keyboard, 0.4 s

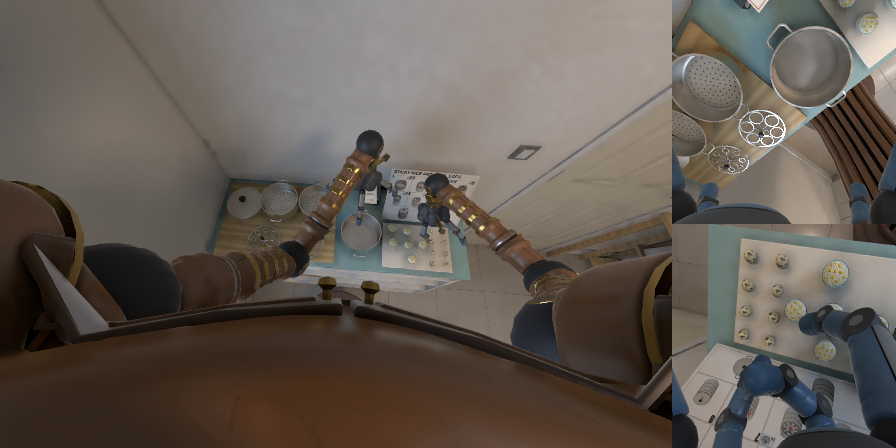R 430 943 378, 26 94 -23, -70 35 63, 96, tips 0 -141 158, 35 0 179, 0 -26 113, -34 0 179. L 100 804 483, 0 100 0, 100 0 -10, 195, tips 0 137 159, 138 0 161, 0 -138 161, -138 0 162. Base. Camera 1160, 0 92 40, 100 0 0

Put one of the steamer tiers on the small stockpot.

R> x1 L> a1 f1 w9 i1 e3 l1
